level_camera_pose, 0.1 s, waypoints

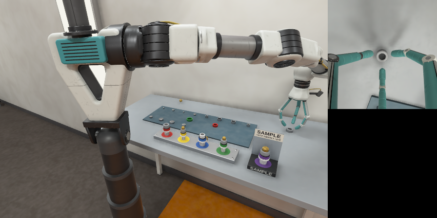R 613 518 819, 0 100 0, -71 0 -71, 45, tips 0 -30 199, 25 15 200, -25 14 199. Base. Camera 561, -3 42 91, 100 8 0
R653630455500600500429500429045t500500500i500500500m500500500 B500500500

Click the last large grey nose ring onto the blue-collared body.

R653633455500600500429500429046 B500501500
